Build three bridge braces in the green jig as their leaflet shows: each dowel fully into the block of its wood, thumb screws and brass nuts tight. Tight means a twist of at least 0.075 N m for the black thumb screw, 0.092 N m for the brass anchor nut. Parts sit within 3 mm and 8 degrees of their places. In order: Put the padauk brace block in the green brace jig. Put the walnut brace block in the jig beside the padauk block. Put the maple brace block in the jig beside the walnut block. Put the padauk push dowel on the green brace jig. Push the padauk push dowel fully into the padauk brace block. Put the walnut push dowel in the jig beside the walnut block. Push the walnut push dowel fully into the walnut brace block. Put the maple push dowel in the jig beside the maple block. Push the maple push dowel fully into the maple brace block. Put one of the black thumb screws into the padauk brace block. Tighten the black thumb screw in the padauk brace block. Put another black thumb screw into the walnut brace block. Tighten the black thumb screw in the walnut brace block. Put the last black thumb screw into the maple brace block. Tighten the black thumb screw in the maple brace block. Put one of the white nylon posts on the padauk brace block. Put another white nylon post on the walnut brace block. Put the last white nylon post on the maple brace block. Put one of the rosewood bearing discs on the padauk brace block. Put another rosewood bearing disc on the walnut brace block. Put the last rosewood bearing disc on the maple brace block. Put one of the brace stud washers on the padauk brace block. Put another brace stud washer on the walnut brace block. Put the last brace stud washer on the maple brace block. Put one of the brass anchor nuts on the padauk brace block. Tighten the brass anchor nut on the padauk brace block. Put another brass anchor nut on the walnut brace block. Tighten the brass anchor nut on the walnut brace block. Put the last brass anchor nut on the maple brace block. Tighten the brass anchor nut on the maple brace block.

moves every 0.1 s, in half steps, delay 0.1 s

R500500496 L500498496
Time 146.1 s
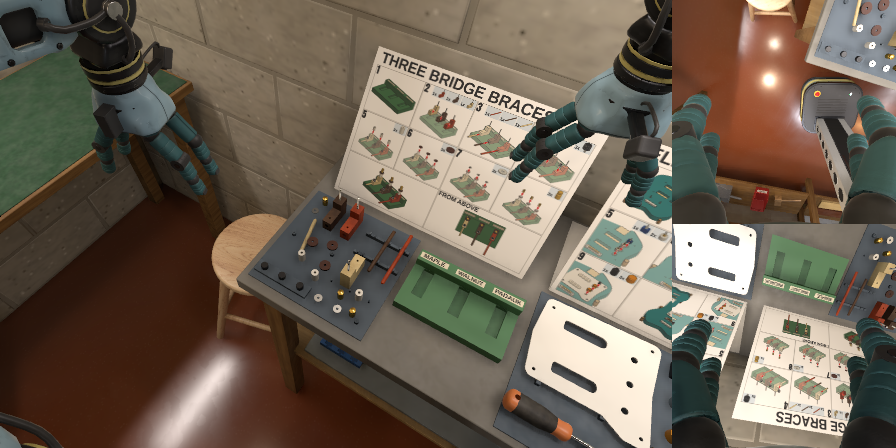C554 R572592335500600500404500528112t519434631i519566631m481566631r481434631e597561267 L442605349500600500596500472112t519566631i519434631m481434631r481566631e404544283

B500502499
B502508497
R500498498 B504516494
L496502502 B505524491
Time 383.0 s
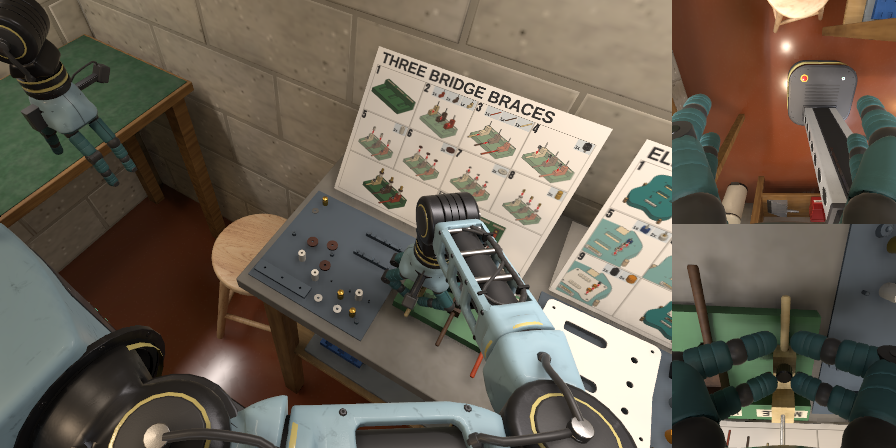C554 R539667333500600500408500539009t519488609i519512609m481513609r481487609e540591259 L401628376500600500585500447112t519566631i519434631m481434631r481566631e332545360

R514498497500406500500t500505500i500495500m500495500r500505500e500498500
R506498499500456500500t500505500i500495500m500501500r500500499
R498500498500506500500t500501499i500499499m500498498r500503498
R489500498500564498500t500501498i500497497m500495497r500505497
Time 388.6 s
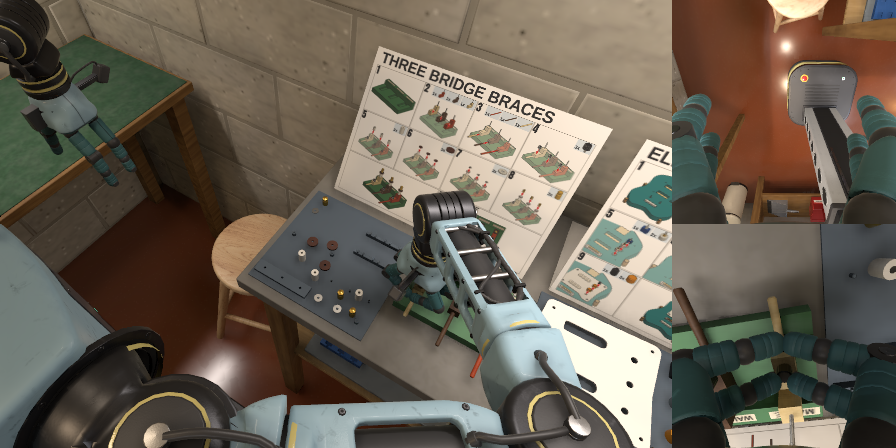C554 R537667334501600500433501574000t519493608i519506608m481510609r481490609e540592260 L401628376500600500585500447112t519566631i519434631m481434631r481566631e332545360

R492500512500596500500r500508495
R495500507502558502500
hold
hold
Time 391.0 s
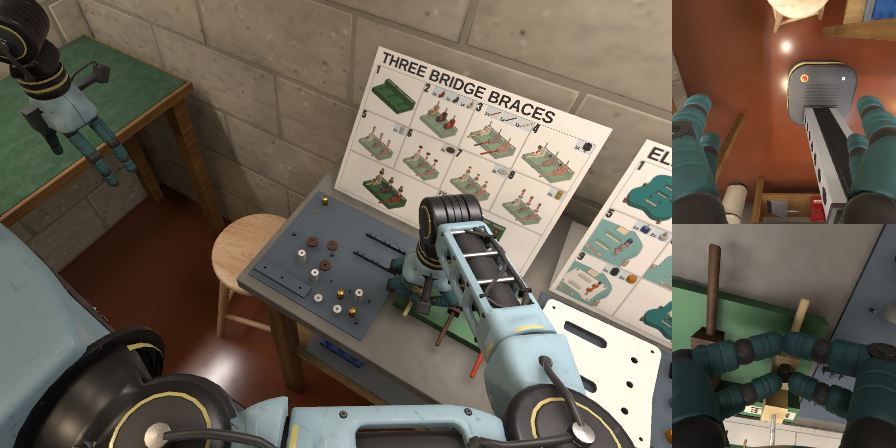C554 R539667333501600500408501539000t519493608i519506608m481511609r481491609e540591259 L401628376500600500585500447112t519566631i519434631m481434631r481566631e332545360

R481500516500652500500t500502499m500493496r500506496
R487500515500628500500t500502498i500496497m500493495r500507495
R492500512500594500500
R497500505500542502500t500500499i500499498m500495496r500505496
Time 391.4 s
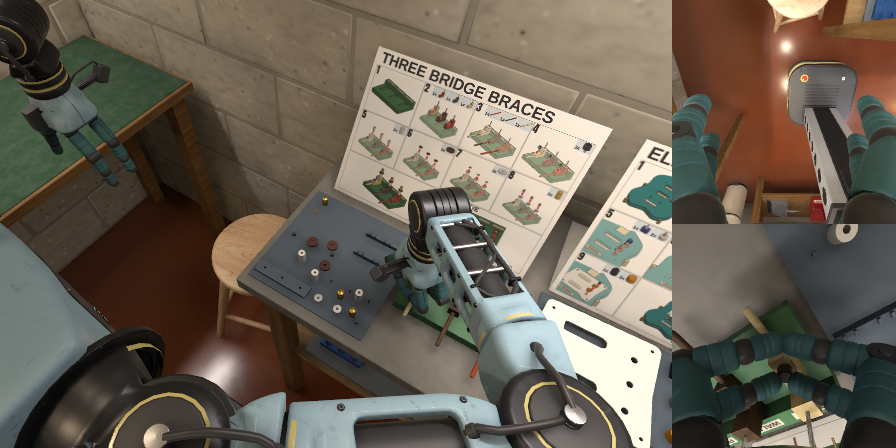C554 R536667336501600499464501593000t519493607i519506607m481510609r481490609e540592262 L401628376500600500585500447112t519566631i519434631m481434631r481566631e332545360

R500500498500494502500t500497501i500503501m500499499r500500499
R504500489500436500500t500495502i500507502m500502500r500497500
R509500484500392500500t500495502
R512500481500362500500m500503500r500497500e501492485
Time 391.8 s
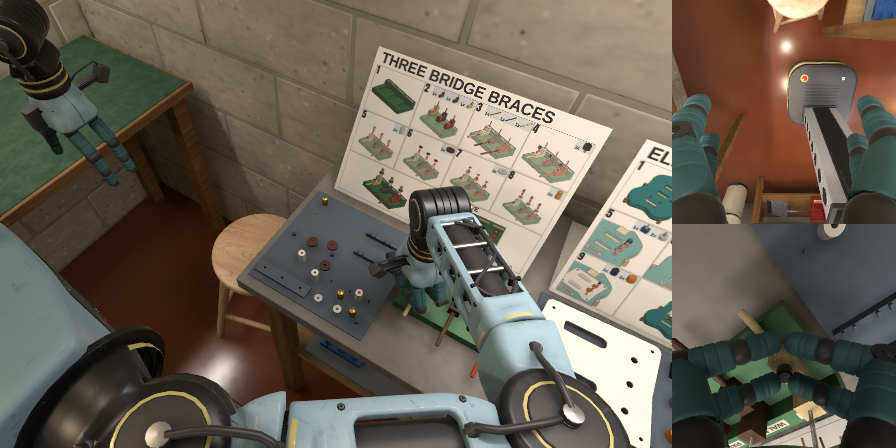C554 R536667335500600499457501590004t519490609i519509608m481511609r481489609e540592262 L401628376500600500585500447112t519566631i519434631m481434631r481566631e331545360

R517498482500350500500e501490485
R520498488500346500500m500501500e500492492
R521498491500348500500t500505500i500495500m500495500r500505500e500496492
R519500494500372500500i500495500m500495500r500505500e500498500
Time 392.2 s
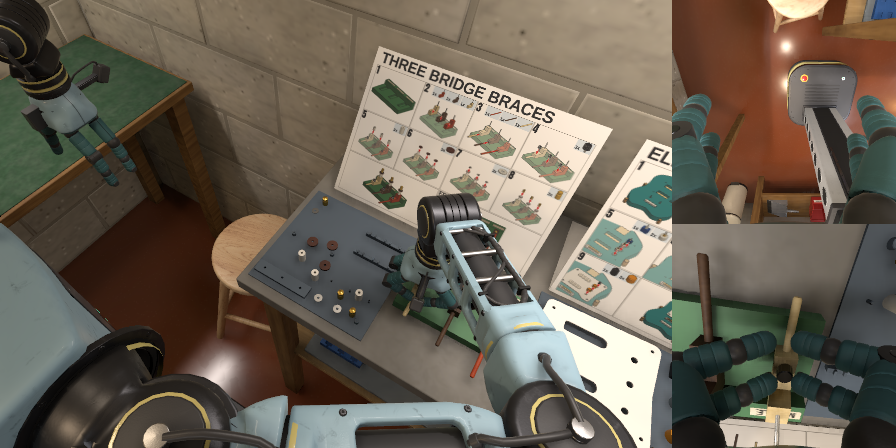C554 R539667333500600500404500529009t519488609i519512609m481513609r481487609e540591259 L401628376500600500585500447112t519566631i519434631m481434631r481566631e332545360

R514500497500406500500t500505499i500495500m500495500r500505500
R506500499500458500500t500505500i500495500m500501500r500500501
R498500498500506500500t500501499i500499499m500498498r500502498
R489500498500564500500t500501498i500498497m500496497r500504497
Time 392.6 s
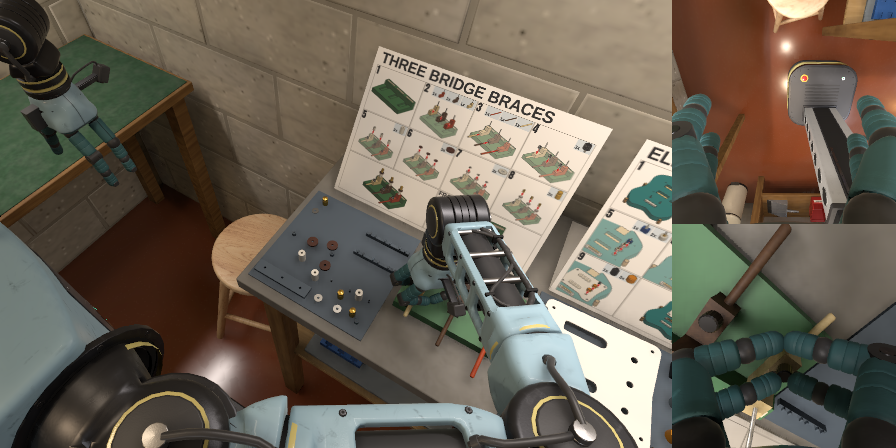C554 R541667333500600500402500482000t519494610i519507609m481510609r481490610e540591259 L401628376500600500585500447112t519566631i519434631m481434631r481566631e332544360

R482500500500608498500i500498497
R478500503500638498500
R477500507500650500500t500501499i500498498m500495497r500505497e500502510
R478500513500654500500t500502499i500497498m500494496r500506496e500500518
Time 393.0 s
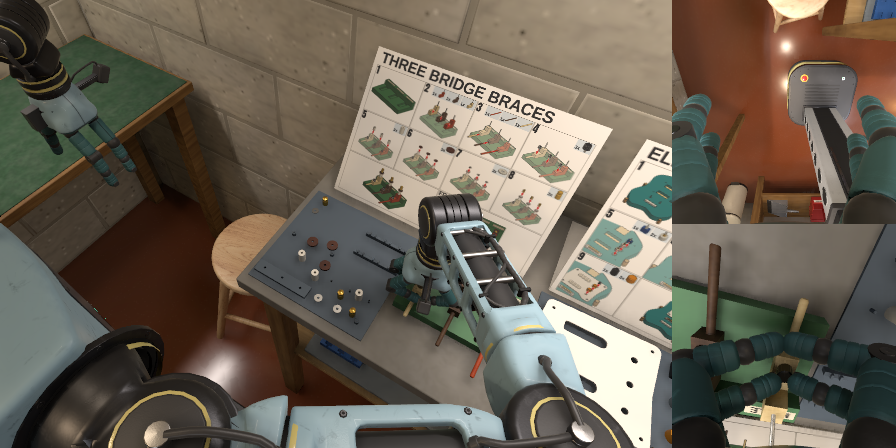C554 R539667333501600500408501539000t519493608i519507608m481510609r481490609e540592259 L401628376500600500585500447112t519566631i519434631m481434631r481566631e332544360

R483500516500652500500e500500518
R487500515500628500500t500502498i500496497m500493495r500507495e499502523
R492500512500596500500t500502498
R495500507500558502500
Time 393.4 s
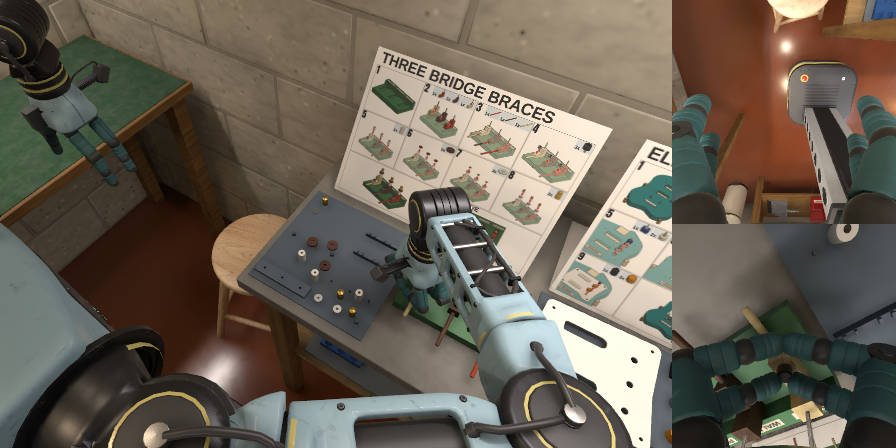C554 R536667336501600499464501593000t519494607i519506607m481510609r481490609e540592262 L401628376500600500585500447112t519566631i519434631m481434631r481566631e332545360

hold
Rt500502499
hold
hold
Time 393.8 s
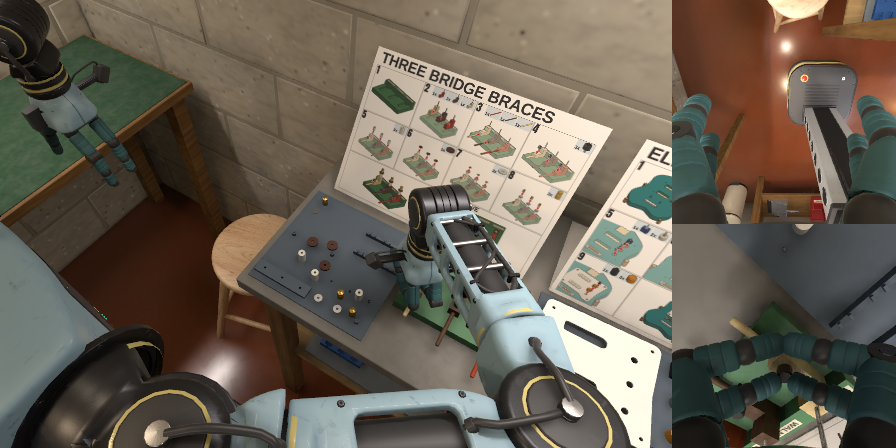C554 R536667336500600499482501598000t519494607i519506607m481510609r481490609e540592263 L401628376500600500585500447112t519566631i519434631m481434631r481566631e332544360

hold
R499500496500486500500i500497498m500494496r500506496
R501500494500466500500t500498500i500501500m500497498r500503498
R503500487500426500500t500495501i500505501m500501499r500499499
R508500482502388500500t500494502i500506502m500502500r500497500
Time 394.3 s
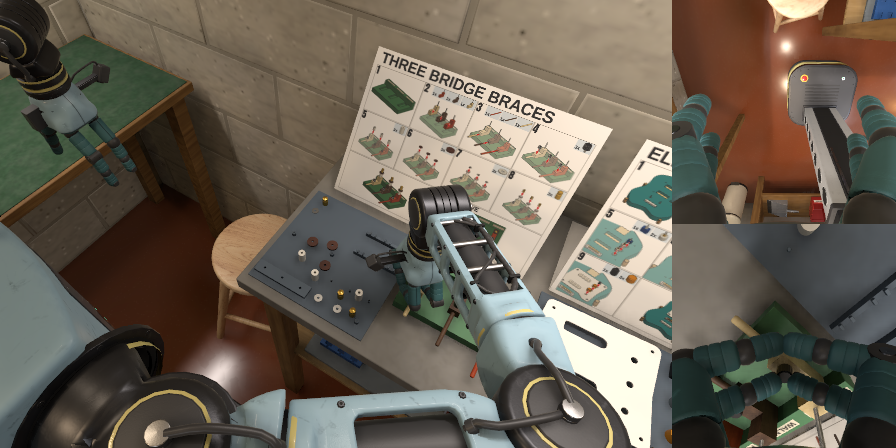C554 R536667336500600499475501597000t519493607i519506607m481510609r481490609e540592263 L401628376500600500585500447112t519566631i519434631m481434631r481566631e332544360

R512500481502360500500m500503500
R517498482500350500500i500503501m500502501e501492487
R520498488500346498500t500499500e501492496
R523498491500350498500t500505500i500495500m500495500r500505500e501492496
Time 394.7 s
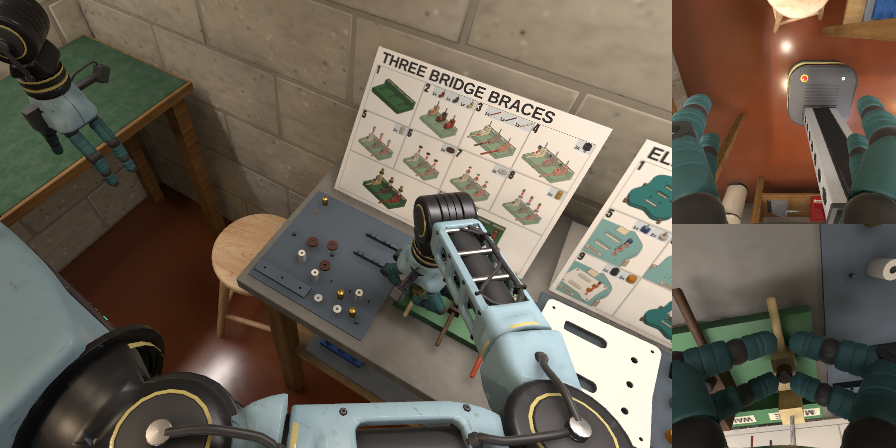C554 R538668334500600500419500558008t519488609i519512609m481513609r481488609e540592260 L401628376500600500585500447112t519566631i519434631m481434631r481566631e332544360

R520498496500372500500i500495500
R514498497500406500500t500505500i500495500m500495500r500505500
R506500499500456500500t500505500i500495500m500501500r500499500
R498500498500506500500t500501499i500499499m500497498r500503498
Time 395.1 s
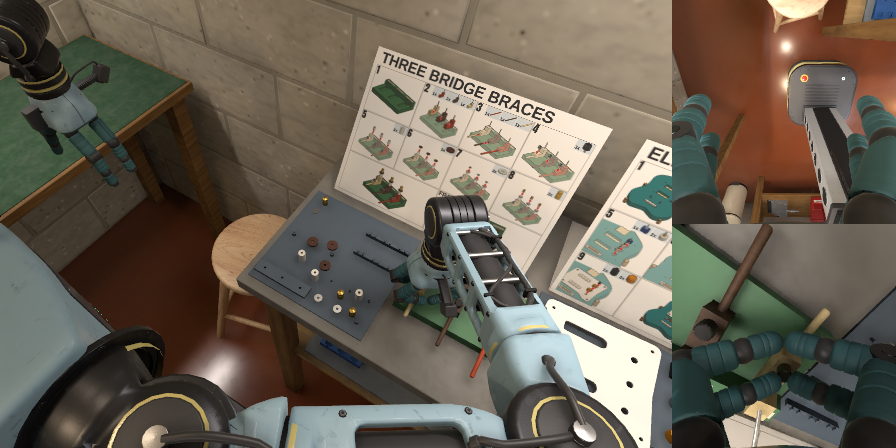C554 R541667333500600500401500488000t519492609i519508609m481510610r481490610e540591259 L401628376500600500585500447112t519566631i519434631m481434631r481566631e332545360

R489502498500562500500t500501497i500498497m500495496r500505496
R482500500500608500500t500501498i500498497
R476500503500638498500e500502508
R477500509500650500500t500501499i500497498e499502516
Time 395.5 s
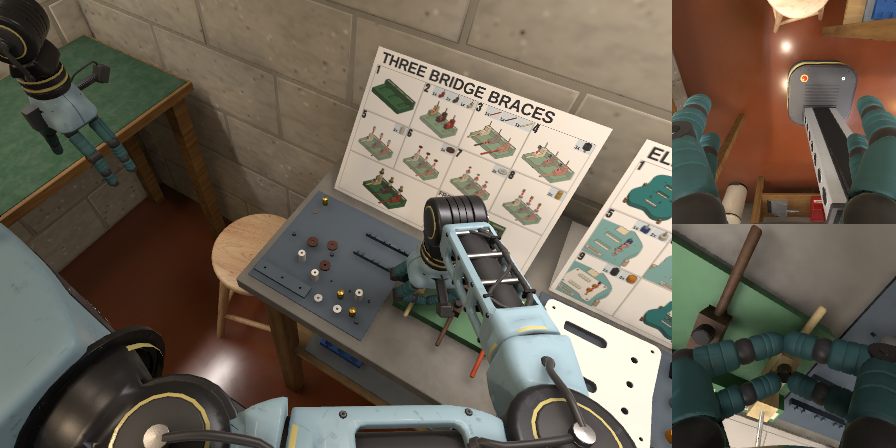C554 R540667333500600500400500509000t519493608i519507608m481510609r481490609e540591259 L401628376500600500585500447112t519566631i519434631m481434631r481566631e332545360

R478500513500654500500t500502498m500494496r500506496e500500518
R483500516500652500500i500496497r500507495
R487500515500628500500m500493495
R492500512500594502500
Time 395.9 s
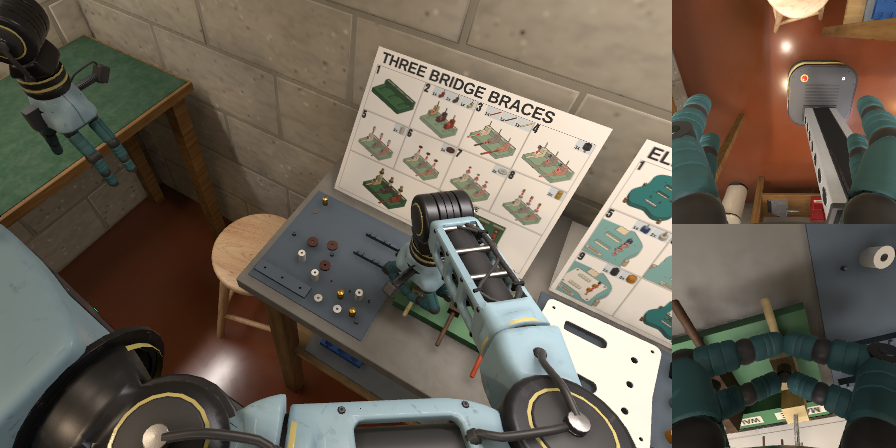C554 R537667335501600500441501581000t519494608i519506607m481510609r481490609e540591261 L401628376500600500585500447112t519566631i519434631m481434631r481566631e332545360

R497500505500544502500t500500499i500499498m500495496r500505496
R500500498500494502500t500497501i500503501m500499499r500501499
R504500489500436500500t500494502i500506502m500502500r500498500
R508500482500392500500i500506502m500503500r500497500
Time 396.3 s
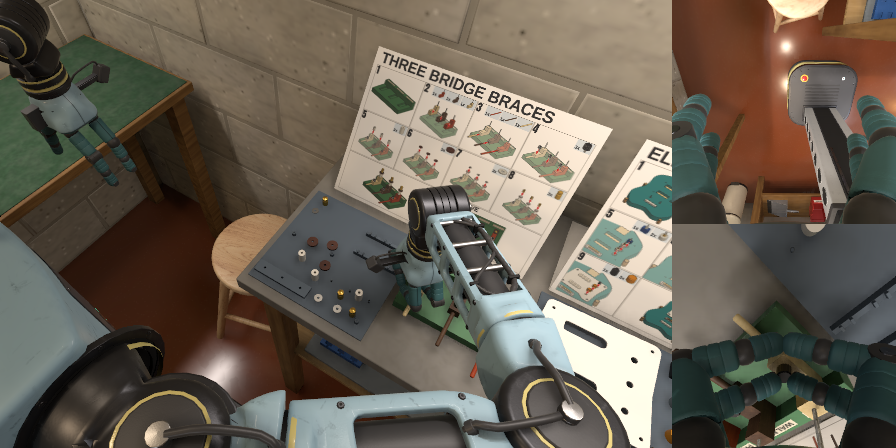C554 R536667336500600499473501596000t519493608i519507607m481510609r481490609e540592263 L401628376500600500585500447112t519566631i519434631m481434631r481566631e332545360

R512500481500362500500r500497500e501492485
R517500482500350500500e501490485
R520498488500346500500e501492494
R523498491500350500500t500505500i500495500m500495500r500505500e500496492
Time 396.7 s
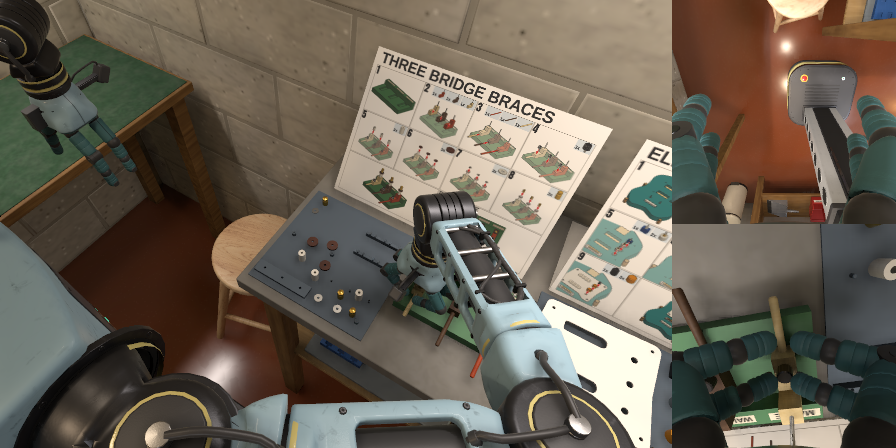C554 R538668334500600500419500558008t519488609i519512609m481513609r481487609e540591260 L401628376500600500585500447112t519566631i519434631m481434631r481566631e332545360

R520498496500372500500i500495500e500500500
R514498497500406500500t500505500i500495500m500495500r500505500e500496502
R506500499500456500500t500505500i500495500m500501500r500500499e500500500
R498500498500506500500t500501499i500499499m500498498r500502498
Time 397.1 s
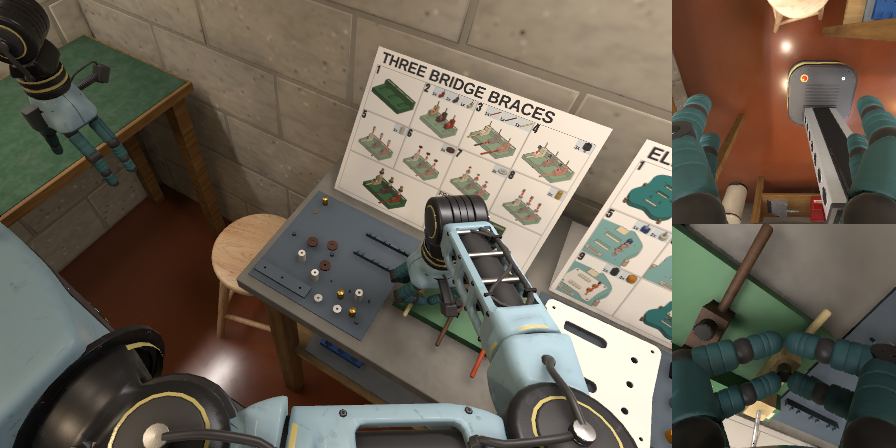C554 R541667333500600500401500488000t519492609i519508609m481510610r481490610e540591259 L401628376500600500585500447112t519566631i519434631m481434631r481566631e332544360

R489502498500564500500t500501497i500497497m500495496r500505496
R482500500500608498500t500501497m500495497r500505497
R476500503500638498500e500498510
R475500507500650500500m500494497r500506497
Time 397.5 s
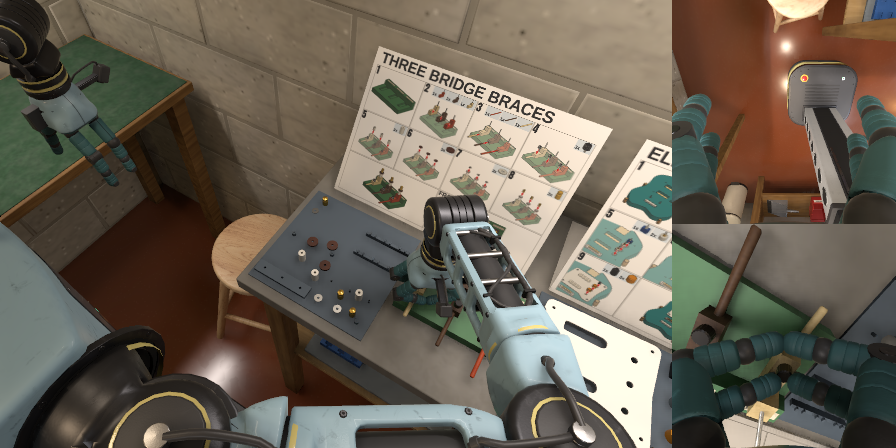C554 R540667333500600500400500509000t519493608i519506608m481510609r481490609e540591259 L401628376500600500585500447112t519566631i519434631m481434631r481566631e332545360

R478500513500654500500t500502499i500497498m500494496r500506496
R483500516500652500500t500502498i500496497m500493495r500507495
R487500515500628500500t500503498
R492500512500596500500
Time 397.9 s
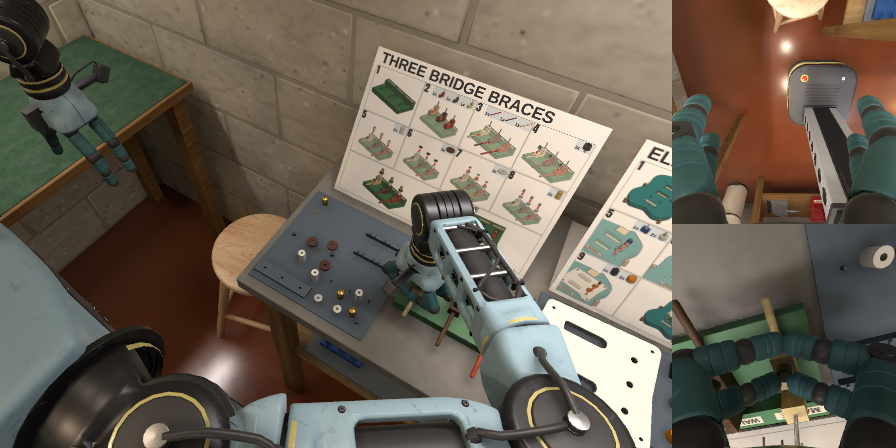C554 R537667335501600500442501581000t519494608i519506607m481510609r481490609e540592261 L401628376500600500585500447112t519566631i519434631m481434631r481566631e332545360

R495500507500558500500
hold
hold
hold
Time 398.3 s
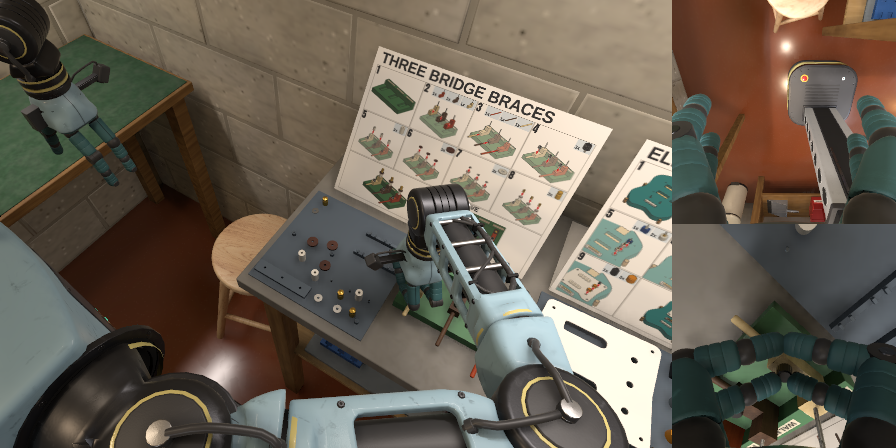C554 R536667336501600499481501598000t519494607i519506607m481510609r481490609e540592263 L401628376500600500585500447112t519566631i519434631m481434631r481566631e332545360

hold
hold
R499500496502486500500t500501499i500497498
R500500492502466502500t500498500i500501499m500497497r500503497
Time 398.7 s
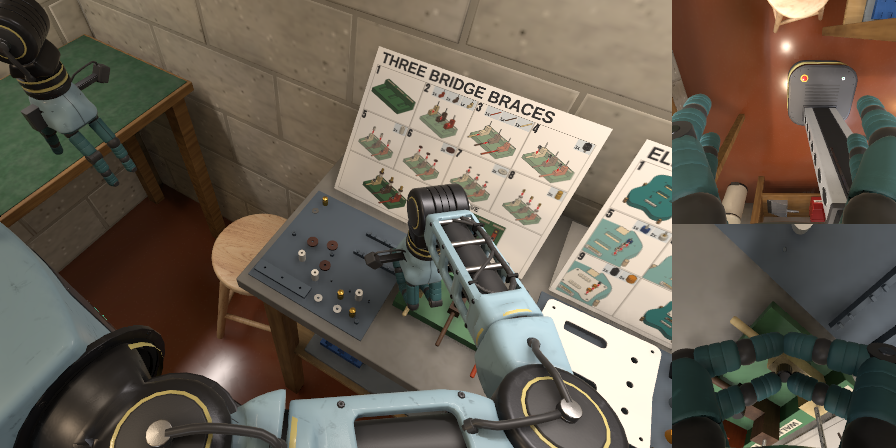C554 R536667336501600499481501598000t519494607i519506607m481510609r481490609e540592263 L401628376500600500585500447112t519566631i519434631m481434631r481566631e332545360

R503500487500426502500t500495501i500505501m500501499r500499499e502490489
R508500482500388500500t500494502i500506502m500502500r500497500
R514498481500360500500i500505502m500503501
R519498482500350500500m500502501
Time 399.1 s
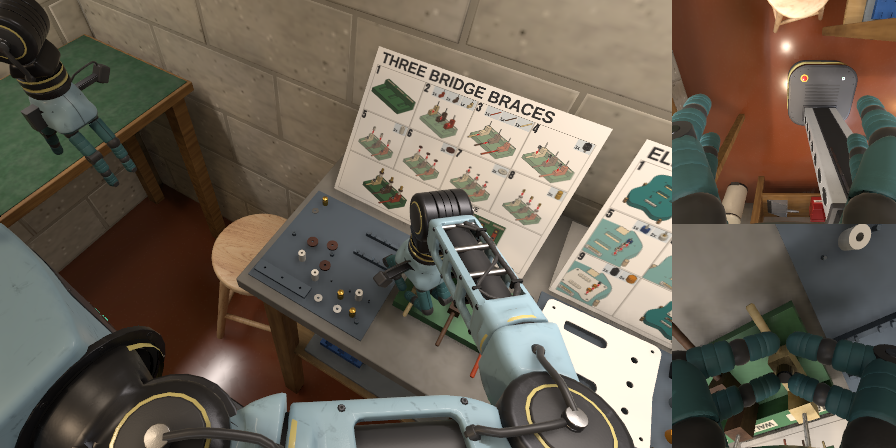C554 R537668335500600500441500581005t519489609i519510608m481511609r481489609e540592261 L401628376500600500585500447112t519566631i519434631m481434631r481566631e331545360

R520498488500346500500t500499500
R521500491500350500500t500505500i500495500m500495500r500505500e500496498
R520500496500372498500i500495500r500505500e500496500
R514500497500406498500t500505500i500495500m500495500r500505500e500494502
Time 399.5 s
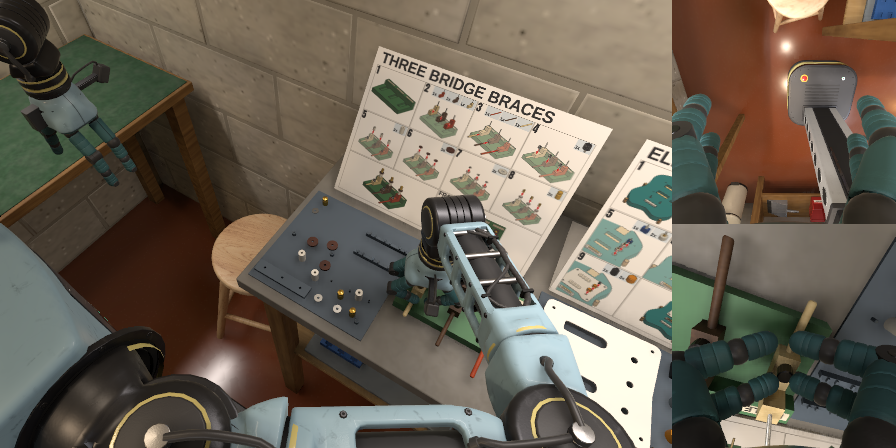C554 R540668333500600500400500509004t519490609i519510609m481511609r481489609e540591259 L401628376500600500585500447112t519566631i519434631m481434631r481566631e331545360

R506500499500456498500t500505500i500495500m500500499r500499500
R498500498500506500500t500501499i500499499m500497498r500503498
R489500498500562500500t500501497i500498497m500495496r500505496
R482500500500608500500r500505497
